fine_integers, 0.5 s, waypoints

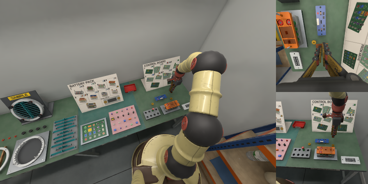R 612 -180 113, -1 0 -100, 96 28 -1, 1. Base. Camera 50 186 941, 55 -3 -83, -5 -100 0
61202,-18044,11283,-18823,-24978,80,103,0,0,0

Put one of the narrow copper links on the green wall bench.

63779,-18759,4806,-18887,-25070,21,0,17,9,0
